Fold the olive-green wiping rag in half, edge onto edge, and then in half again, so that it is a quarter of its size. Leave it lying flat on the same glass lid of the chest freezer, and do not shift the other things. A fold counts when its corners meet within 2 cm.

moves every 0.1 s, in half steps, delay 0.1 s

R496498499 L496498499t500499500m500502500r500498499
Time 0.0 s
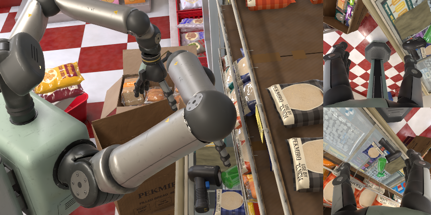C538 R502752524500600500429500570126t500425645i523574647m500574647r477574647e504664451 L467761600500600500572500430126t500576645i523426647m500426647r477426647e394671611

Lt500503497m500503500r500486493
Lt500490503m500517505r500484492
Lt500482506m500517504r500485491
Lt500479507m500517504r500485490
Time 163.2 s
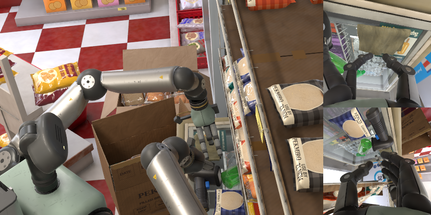C538 R496774532523579557407500538018t500481645i523517647m500518647r477517647e500737422 L508805595519598499496502600021t500522645i523398629m500483647r477396628e418736589

L496498501500502498500m500504500
L494498507501514494500i500497497
L493500513502528492500i500497497
L492500517502534490500i500497497
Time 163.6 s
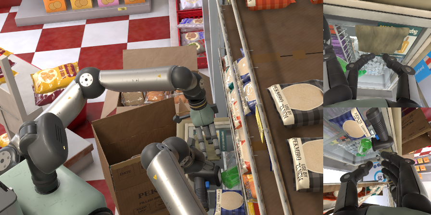C538 R496774532523579557407500538018t500481645i523517647m500518647r477517647e500737422 L507805596521598498503501600016t500522645i523399630m500488647r477396628e417735591

L492500517502534490500i500497498
L493498515502534490500
L493500515502534490500i500497498
L492500517502534490500i500499499
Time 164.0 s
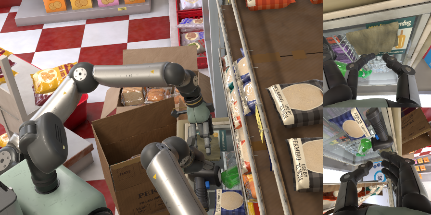C538 R496774532523579557407500538018t500481645i523517647m500518647r477517647e500737422 L507805600526596495526498597015t500522645i523397629m500488647r477396628e411734598

L492500517502534490500
L493500515502534490500i500499499
L493502515502532490500
L494502517497532493500i500497498
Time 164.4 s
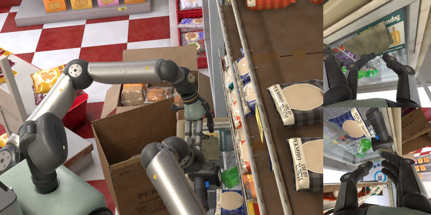C538 R496774532523579557407500538018t500481645i523517647m500518647r477517647e500737422 L506806603531594488552493585015t500522645i523397629m500488647r477396628e406734603

L496502520492534498500i500498498
L498504518489534502500
L499506516489532502500i500501501
L497506516487532501500
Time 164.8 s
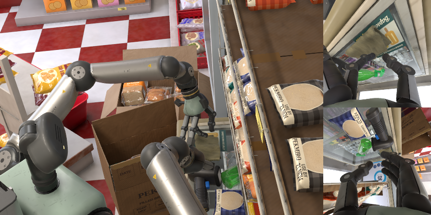C538 R496774532523579557407500538018t500481645i523517647m500518647r477517647e500737422 L505807607528593476572497570015t500522645i523394626m500488647r477396628e407737604

L496506518487534501500i500501501
L498504518489534502500i500501501
L498506518489532502500
L499506516487532501500
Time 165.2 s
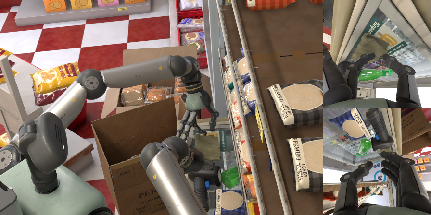C538 R496774532523579557407500538018t500481645i523517647m500518647r477517647e500737422 L505808610520591463585503552015t500522645i523396628m500489647r477396628e415742599

L497506514489530502500i500500499
L494502507494520501500i500500499
Li500500499
Li500499500
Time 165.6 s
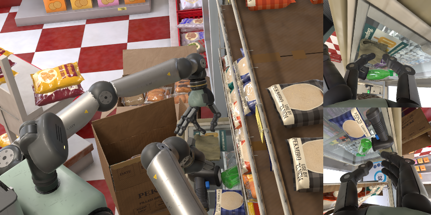C538 R496774532523579557407500538018t500481645i523517647m500518647r477517647e500737422 L505809613510588454594507533015t500522645i523397628m500489647r477396628e423752595

Li500501502
Li500501501
Li500501500
L496500499i500498498
